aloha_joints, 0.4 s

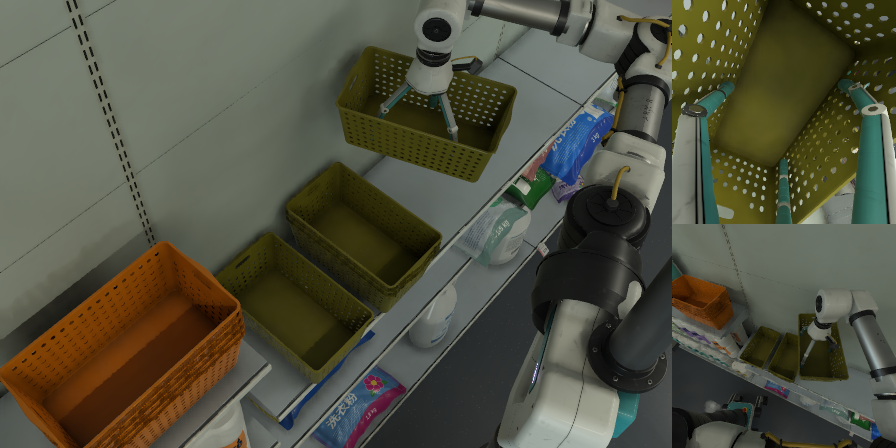R joints 83 96 -77 106 -89 95 99, 355 -506 379, 0 -1 -100, -2 100 -1, 175, tips 0 -90 202, 83 48 200, -83 48 200. Torso joints 544. Base. Camera 162 447 1443, 20 -53 -82, -92 -39 2
[1.449, 1.677, -1.351, 1.847, -1.551, 1.665, 1.726, 1.00, 0.000, -0.090, 0.202, 0.083, 0.048, 0.200, -0.083, 0.048, 0.200, 0.544, 0.000, 0.000, 0.000]

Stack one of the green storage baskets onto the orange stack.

[1.485, 1.515, -1.260, 1.927, -1.502, 1.785, 1.877, 1.00, 0.000, -0.118, 0.190, 0.091, 0.067, 0.193, -0.091, 0.068, 0.193, 0.547, 0.000, 0.000, 0.000]
